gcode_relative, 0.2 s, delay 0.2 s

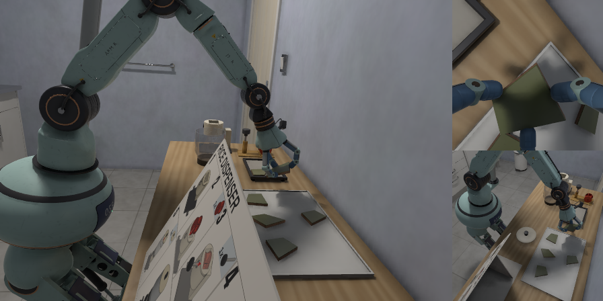R 567 31 85, 42 2 -91, 28 -95 11, 55, tips 0 -37 140, 30 17 136, -30 18 136. Base. Camera 322 -802 419, 8 95 -32, 100 -6 7

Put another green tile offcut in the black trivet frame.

G91 G1 X-8.8 Y42.4 Z-4.7 A5.0 B5.2 C-13.6 S40.0
